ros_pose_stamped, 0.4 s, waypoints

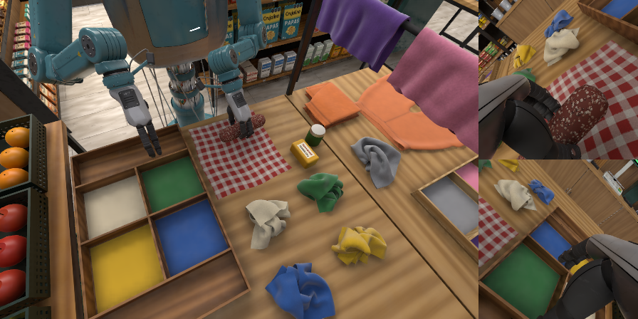R 467 -200 914, 0 0 -100, 100 0 0, 96, tips 15 -12 123, 21 106 124, 4 106 125. L 474 62 817, 0 0 -100, -98 -18 0, 40, tips 15 -16 124, 21 -71 125, 4 -72 126. Base. Camera 891 -159 1379, -47 26 -85, 43 90 4
right_pose: {position: {x: 0.4672, y: -0.2000, z: 0.9144}, orientation: {x: 0.707, y: 0.707, z: 0.000, w: 0.000}}
right_gripper: {position: 0.0960}
right_thumb: {thumb_x: 0.0150, thumb_y: -0.0119, thumb_z: 0.1231}
right_index: {index_x: 0.0212, index_y: 0.1056, index_z: 0.1243}
right_middle: {middle_x: 0.0040, middle_y: 0.1062, middle_z: 0.1253}
left_pose: {position: {x: 0.4742, y: 0.0621, z: 0.8170}, orientation: {x: -0.769, y: 0.639, z: -0.002, w: 0.000}}
left_gripper: {position: 0.0404}
left_thumb: {thumb_x: 0.0150, thumb_y: -0.0163, thumb_z: 0.1240}
left_index: {index_x: 0.0208, index_y: -0.0715, index_z: 0.1249}
left_middle: {middle_x: 0.0036, middle_y: -0.0720, middle_z: 0.1256}
base: {forward: 0.0000, left: 0.0000, turn_left: 0.000}

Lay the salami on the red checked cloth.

right_pose: {position: {x: 0.4669, y: -0.2000, z: 0.9144}, orientation: {x: 0.707, y: 0.707, z: 0.000, w: 0.000}}
left_pose: {position: {x: 0.4787, y: 0.0442, z: 0.8103}, orientation: {x: -0.706, y: 0.709, z: -0.001, w: 0.001}}
left_gripper: {position: 0.0258}
left_thumb: {thumb_x: 0.0173, thumb_y: -0.0391, thumb_z: 0.1193}
left_index: {index_x: 0.0203, index_y: -0.0560, index_z: 0.1209}
left_middle: {middle_x: 0.0041, middle_y: -0.0640, middle_z: 0.1225}
base: {forward: -0.0001, left: 0.0001, turn_left: 0.000}
